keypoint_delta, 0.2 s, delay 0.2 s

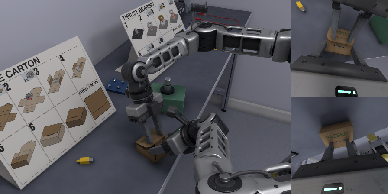R 29 601 652, 28 92 -26, 68 0 74, 38. L 54 609 627, -53 70 48, 67 0 74, 78. Base. Camera 658, 0 57 82, 100 0 0

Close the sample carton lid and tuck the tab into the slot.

R502502498497500497503500504 L500502500500500500500500500 B500500500
